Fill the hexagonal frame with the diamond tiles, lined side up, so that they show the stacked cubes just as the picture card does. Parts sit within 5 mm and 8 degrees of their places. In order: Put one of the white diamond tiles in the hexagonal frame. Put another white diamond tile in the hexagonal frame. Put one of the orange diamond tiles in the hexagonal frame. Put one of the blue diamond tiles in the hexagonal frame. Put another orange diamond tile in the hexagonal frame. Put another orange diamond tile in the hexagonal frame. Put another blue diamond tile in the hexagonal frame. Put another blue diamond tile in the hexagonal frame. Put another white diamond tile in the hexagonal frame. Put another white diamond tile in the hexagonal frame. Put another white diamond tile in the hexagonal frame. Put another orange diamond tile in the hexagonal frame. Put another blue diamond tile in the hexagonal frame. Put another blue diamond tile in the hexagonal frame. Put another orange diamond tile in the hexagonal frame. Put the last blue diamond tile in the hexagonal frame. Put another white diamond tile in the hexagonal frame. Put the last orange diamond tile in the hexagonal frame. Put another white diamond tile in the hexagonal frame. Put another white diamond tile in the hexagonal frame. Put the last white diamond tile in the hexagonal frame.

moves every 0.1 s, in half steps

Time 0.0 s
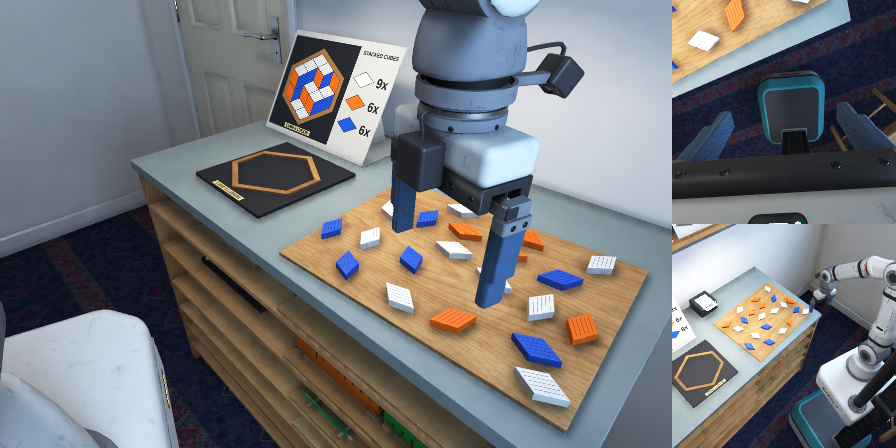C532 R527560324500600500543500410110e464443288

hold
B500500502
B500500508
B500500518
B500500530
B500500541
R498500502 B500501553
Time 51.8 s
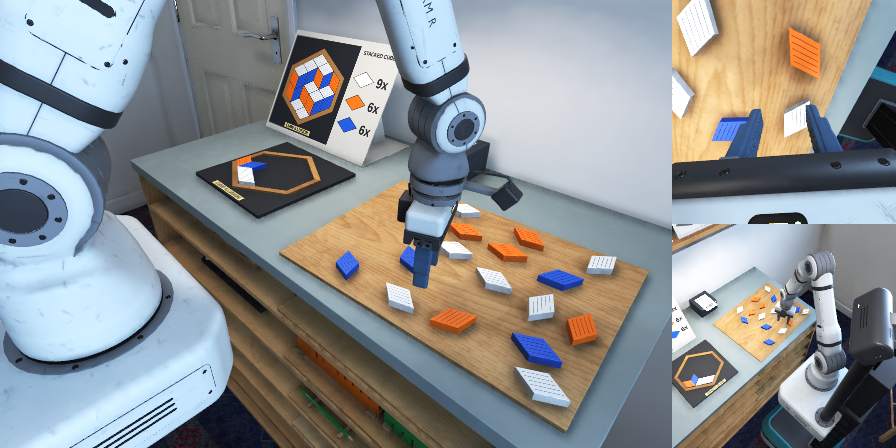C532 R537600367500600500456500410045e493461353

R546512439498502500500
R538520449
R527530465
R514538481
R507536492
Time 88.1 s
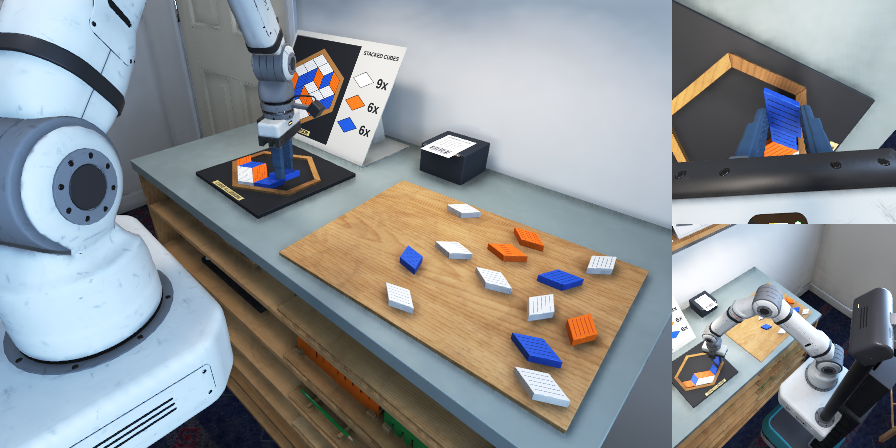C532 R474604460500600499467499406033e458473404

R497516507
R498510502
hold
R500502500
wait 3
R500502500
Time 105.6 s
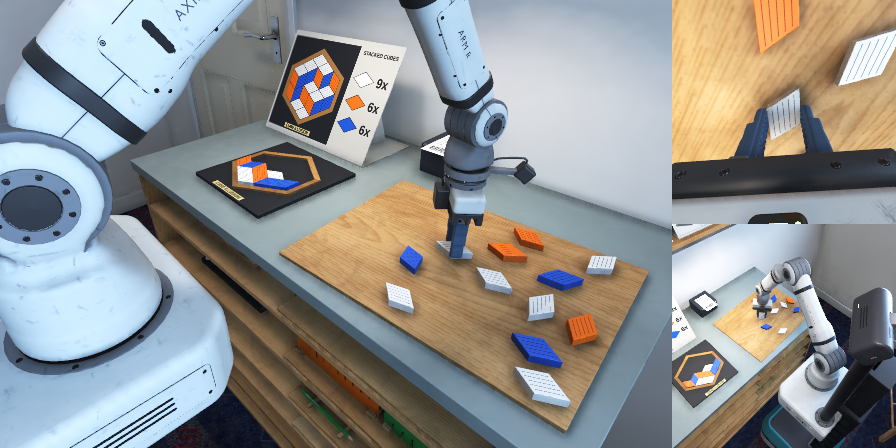C532 R554612399500600500490500400033e506479371

R500494498
R500484498
R498470500
R493460506
R480456519500502500500
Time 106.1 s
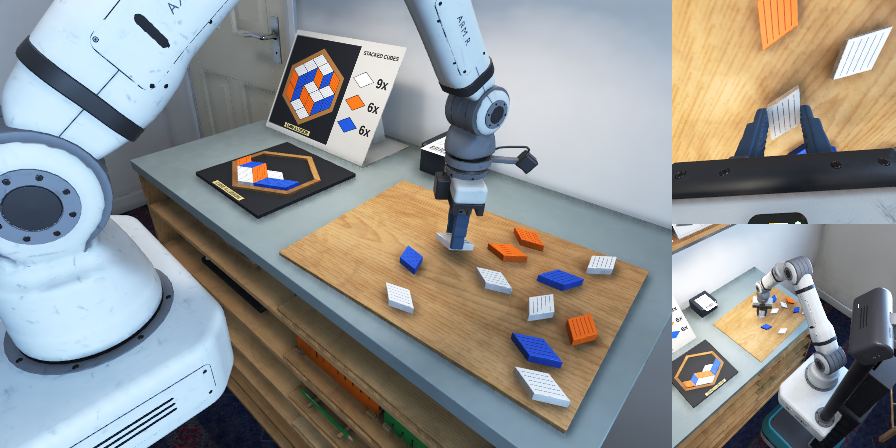C532 R554606399500600500490500400033e503476370

R460458533500504500500
R442470552500504500500
R430482564500504500500
R423494570500504500500
R421498570500506500500
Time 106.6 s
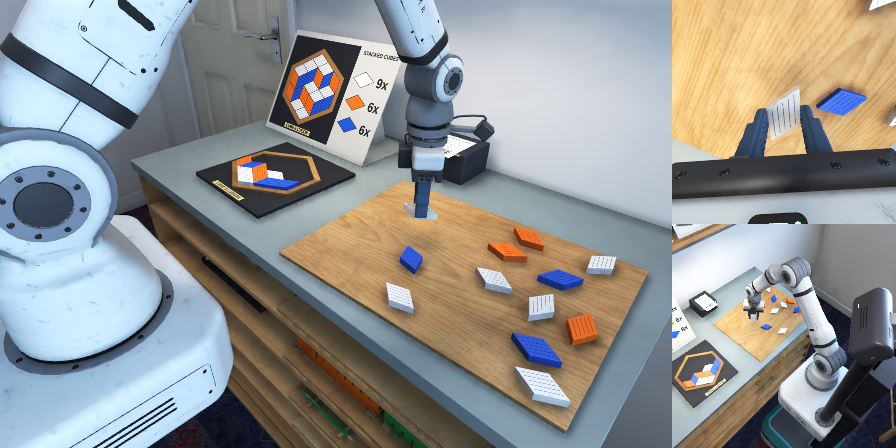C532 R541599412500600500487500401033e492470376

R421500568500506500500
R423500570500506500500
R422500572500506502500
R422500572500506502500
R421498570500508500500
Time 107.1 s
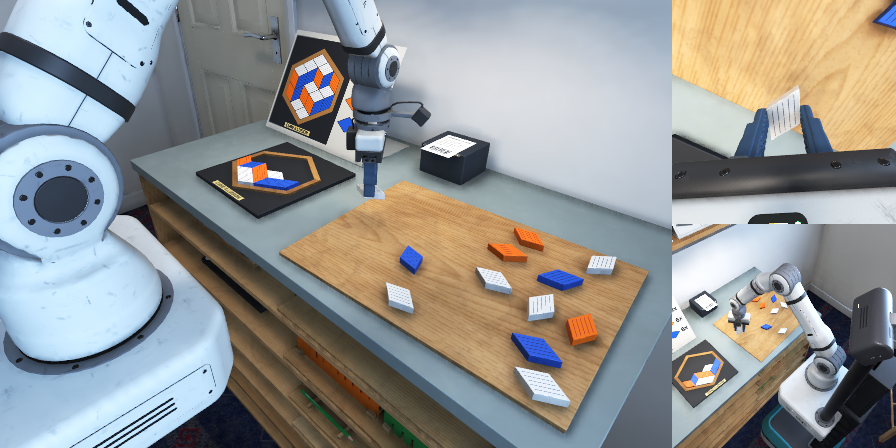C532 R518599433500600499481499402033e481469387

R421498570500508500500
R421500570502506502500
R421500570502506502500
R422498572500506500500
R421498570500506500500
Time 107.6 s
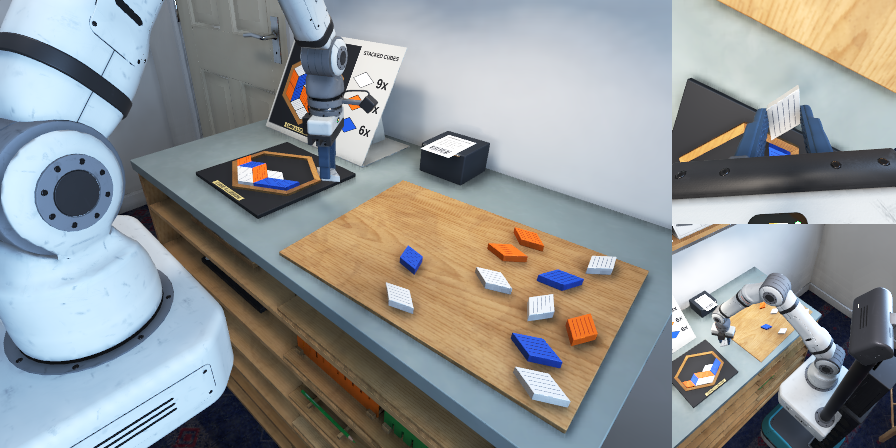C532 R497599453500600499474499403033e469472397

R423502570500506502500
R425502568502506502500
R428500565502506500500
R431500560500504500500
R440502554500504502500
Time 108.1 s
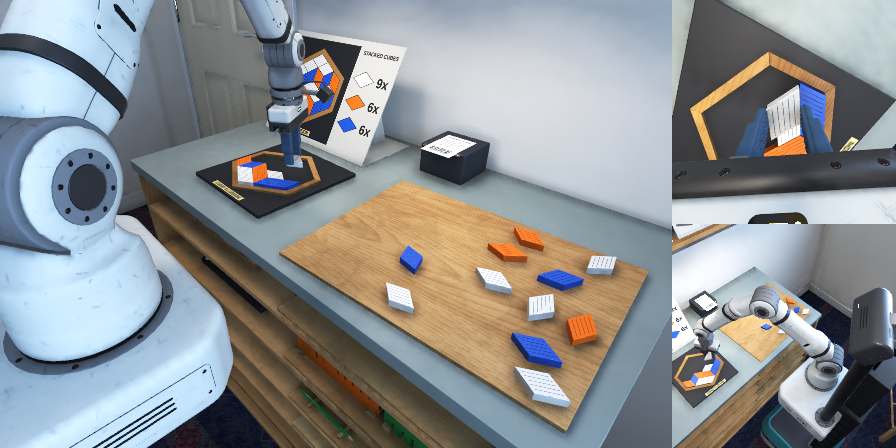C532 R477599471500600499469499405033e458477406

R449508548
R458512540500502500500
R464516532500502500500
R474520522
R485522514
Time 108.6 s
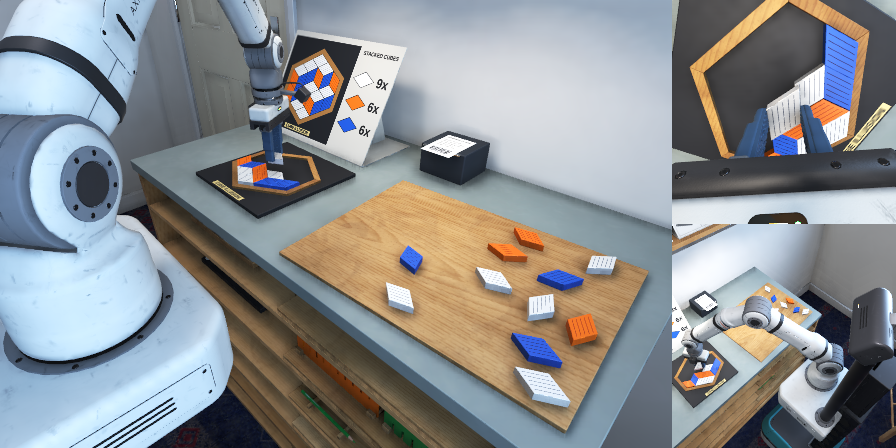C532 R466603481500600499467499406033e453483413

R493518506
R498512502
hold
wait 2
R500500500
R500502502
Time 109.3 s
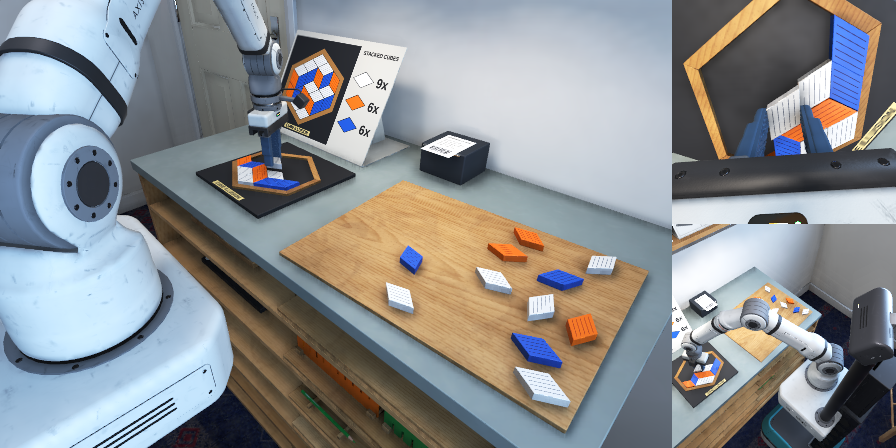C532 R465606482500600499467499406033e453485414

R502506502
R502510500
R500512498
R498510498
R498508500
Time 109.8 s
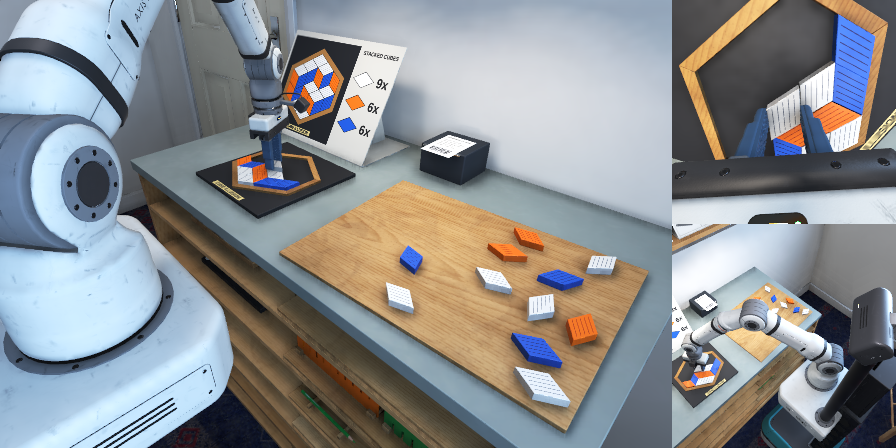C532 R466608482500600499467499406033e453487415

R500506500
R498504498
hold
hold
hold
R500500500500500500508
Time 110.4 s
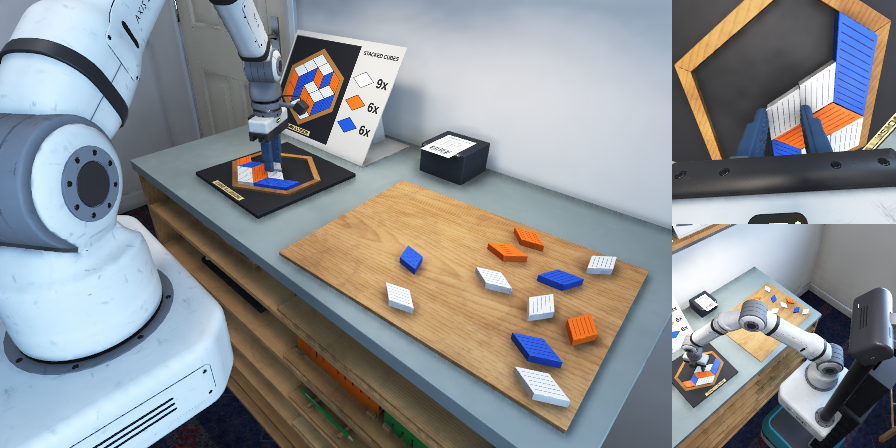C532 R465609482500600499467499406033e453487416

hold
hold
hold
hold
hold
R500492500
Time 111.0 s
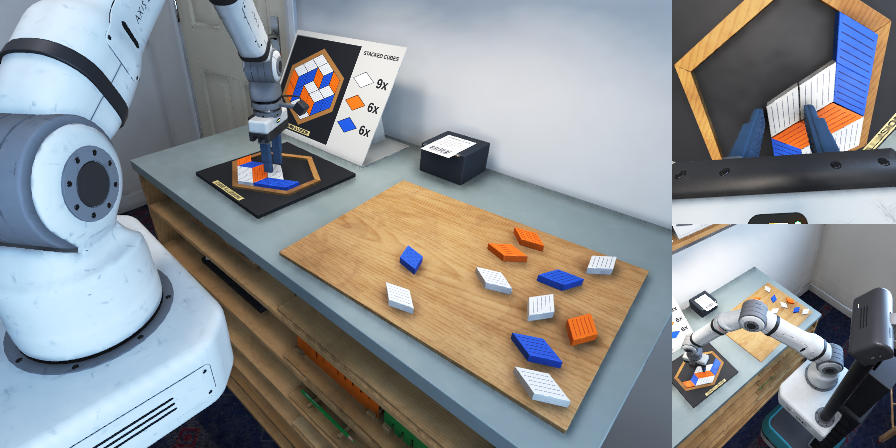C532 R465609482500600499467499406041e453487416

R500484498500500500504
R501472496
R506466489
R518466469
R531474446500502500500
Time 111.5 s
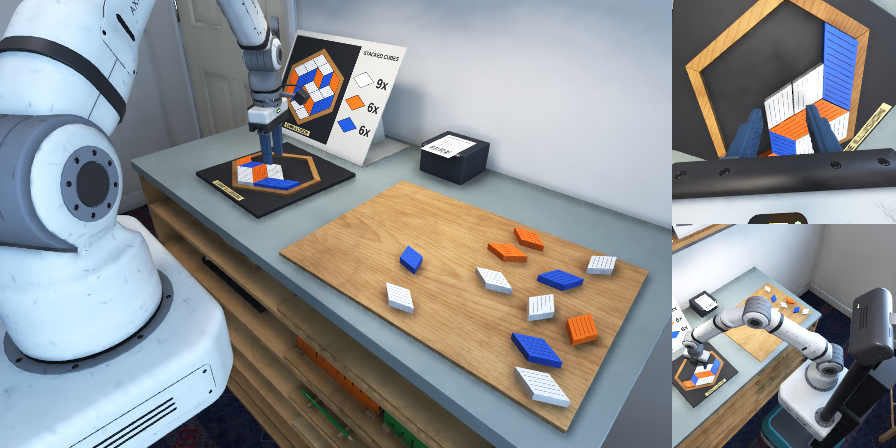C532 R467603479500600499467499405045e453481412

R542484428500504500500
R545492416500504500500
R548496412500504500500
R550498409500504500500
R552500409500504500500
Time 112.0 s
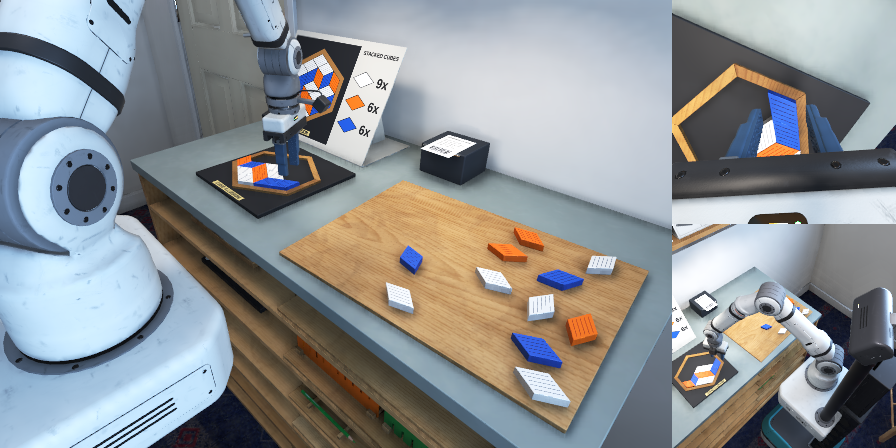C532 R477600459499600500464500407045e460471400

R552500409498506498500
R551500407498506498500
R552500409500504500500
R551498407500506500500
R551498407
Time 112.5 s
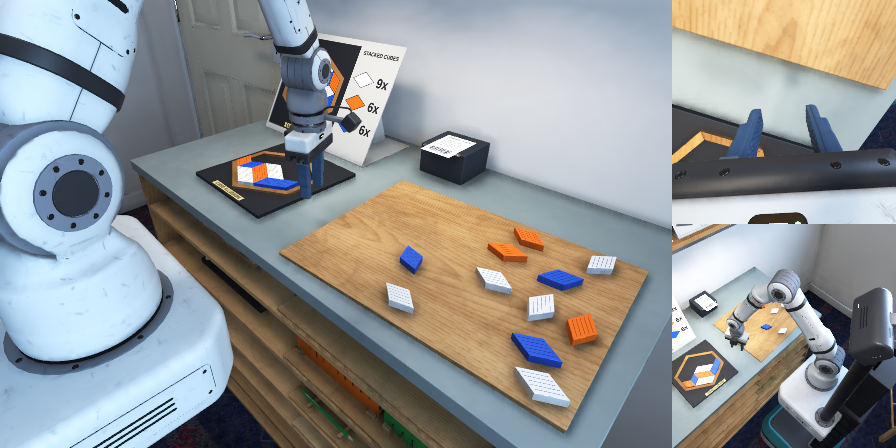C532 R492600432500600500459500409045e468464388

R550498409498504498500
R552500409498506500500
R552500409500506500500
R552500409500506500500
R552500409498506498500
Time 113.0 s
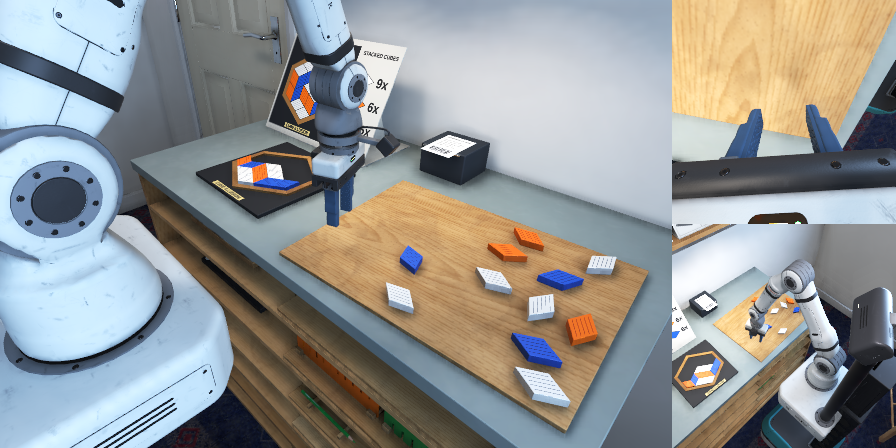C532 R506600407499600501455500411045e477459375

R552500409
R552500409498504500500
R552500409500504500500
R549502416500504498500
R545506423
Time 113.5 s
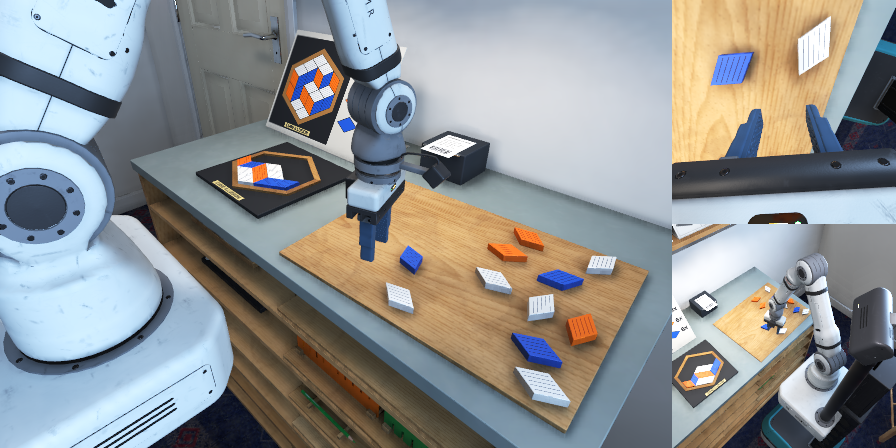C532 R519600382500600500451500413045e485458362

R537512433498502500500
R531518444498502500500
R523528462
R514536479500502498500
R508536490
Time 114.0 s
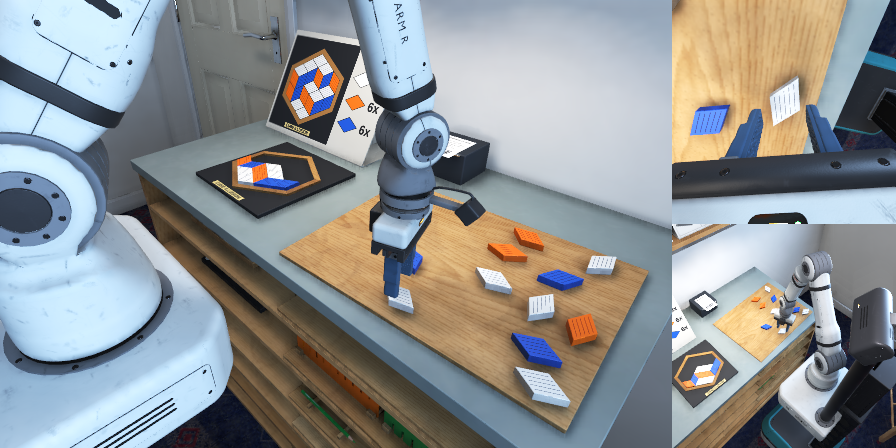C532 R526607370499600500450500413045e494462356

R503530495
R500520500
R500510502
R498504500
R500502500
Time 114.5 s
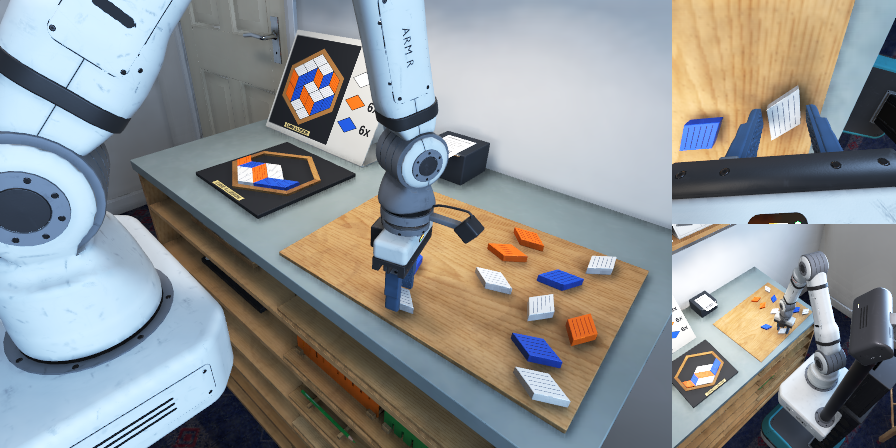C532 R526612369500600500450500414045e498466357

R500500500
hold
R500498500500500500497
hold
R500500500500500500497
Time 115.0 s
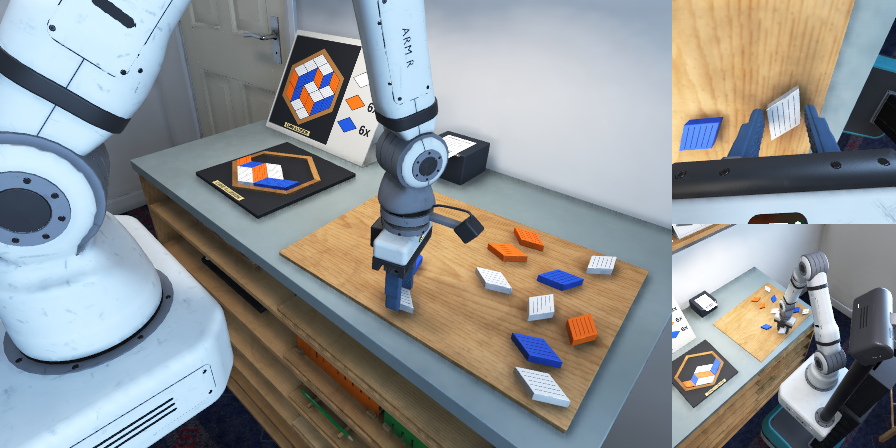C532 R526612369500600500450500414040e498466357

hold
R500500500500500500497
hold
R500500500500500500497
hold
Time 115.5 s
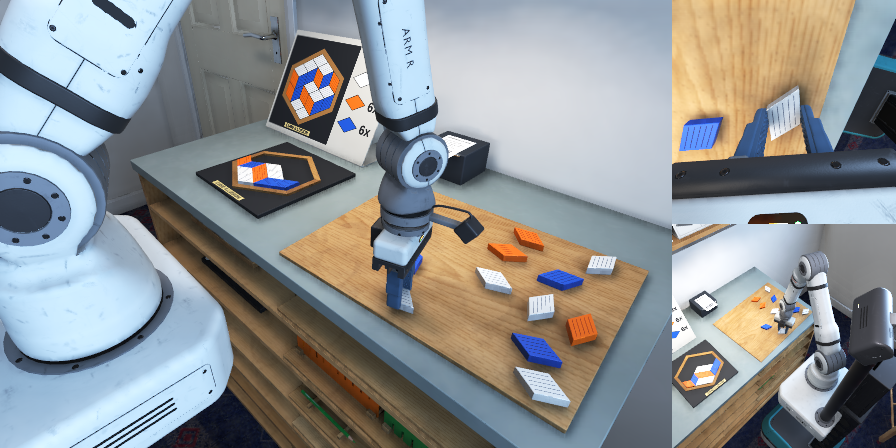C532 R526612369500600500450500414034e498466357

R500500500500500500497
hold
R500500500500500500497
hold
R500500500500500500497
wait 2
R500494500
R498484500
R498470500
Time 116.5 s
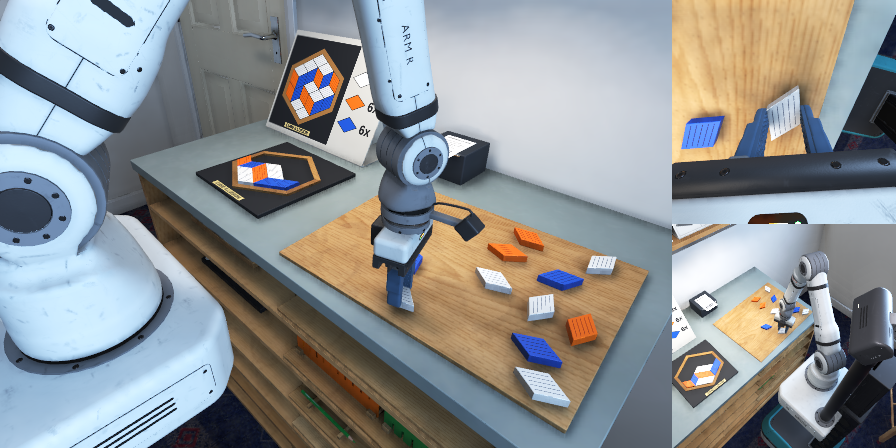C532 R527611369500600500450500414033e497465357

R495460505
R487456525500498500500
R476458548
R462468570500496500500
R455482584500496500500
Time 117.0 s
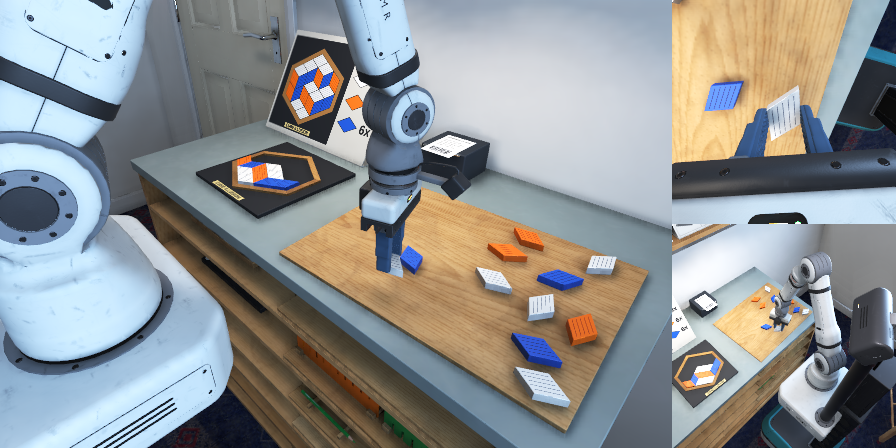C532 R522600379500600500451500413033e486458359

R452492592500496502500
R453498596500494502500
R453500596500494500500
R451502597500494500500
R451502597502494502500
